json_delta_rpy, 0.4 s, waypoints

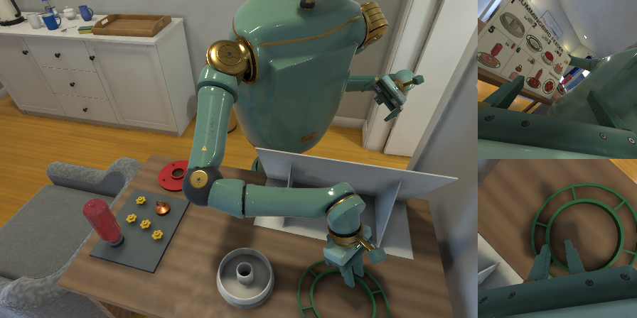R 556 -181 43, 38 7 -92, 21 -98 1, 26. L 206 221 183, 30 -95 8, -80 -20 57, 110. Base. Camera 706 -525 715, -66 31 -69, 48 88 -6

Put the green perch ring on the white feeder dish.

{"right": {"position": {"x": -58.0, "y": -57.9, "z": 9.2}}, "base": {"forward": 0.0, "left": 0.1, "turn_left": 0.0}}
